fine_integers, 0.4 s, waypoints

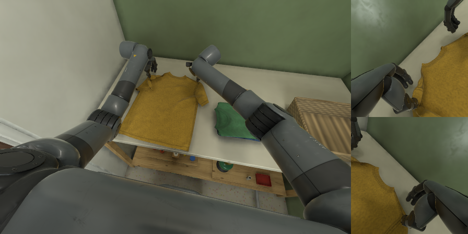R 752 12 837, 0 1 -100, 98 19 0, 36, tips 17 21 123, 26 73 125, 6 73 125, -15 73 121. L 730 283 837, 1 0 -100, -98 19 -1, 35, tips 17 -21 123, 26 -73 125, 6 -73 125, -15 -72 121. Base. Head 11 57. Camera 118 14 1371, 53 11 -84, 20 -98 0
75225,1209,83668,-20018,-24178,-77,3584,1691,2056,12336,2588,7284,12485,560,7296,12457,-1489,7266,12052,73047,28270,83677,-19912,24206,-109,3521,1732,-2096,12344,2586,-7259,12491,560,-7276,12474,-1485,-7243,12131,0,0,0,1995,10016

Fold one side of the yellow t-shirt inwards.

68412,-9721,90366,-17907,-25790,44,3632,1681,2067,12336,2607,7303,12448,560,7337,12471,-1533,7267,12050,67716,35195,90417,-19295,24798,-28,3488,1724,-2123,12340,2566,-7255,12492,560,-7301,12470,-1532,-7257,12136,17,0,-1,1995,10016
